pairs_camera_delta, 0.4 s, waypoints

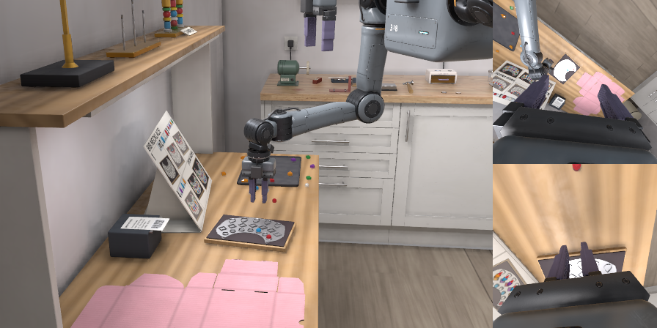R 38 102 1684, 1 95 32, 98 6 -20, 24. L 183 -306 1411, 1 95 32, 30 31 -90, 94. Base. Camera 709, -1 -95 -32

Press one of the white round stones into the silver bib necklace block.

R: position x=-22 y=-32 z=+156 rotation rx=+0.3 ry=-19.0 rz=-6.9 | L: position x=+0 y=+0 z=+0 rotation rx=-0.1 ry=+0.0 rz=+0.0 | base forward=+0 left=+0 turn_left=+0.0
